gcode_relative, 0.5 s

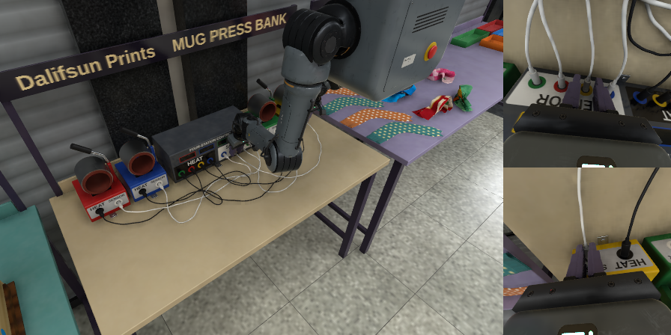R 466 -253 851, 25 0 -97, 0 100 0, 10. L 471 175 849, 36 0 -93, 0 100 0, 26. Base. Camera -450 789 1730, 59 -46 -66, -61 -79 0

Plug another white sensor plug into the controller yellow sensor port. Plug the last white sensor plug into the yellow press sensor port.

T1 G91 G1 X9.0 Y0.2 Z1.2 A0.0 B0.0 C0.0 S0.0
T2 G91 G1 X0.1 Y0.3 Z0.1
